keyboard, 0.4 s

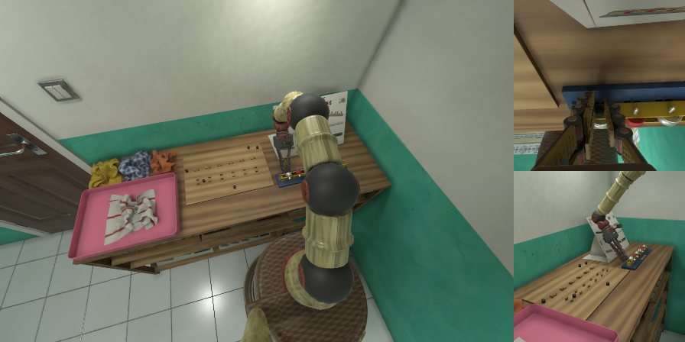R 157 882 552, 15 80 -58, 97 0 25, 14. Base. Camera 931, 0 86 52, 100 0 0

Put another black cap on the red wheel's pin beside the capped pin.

> z15
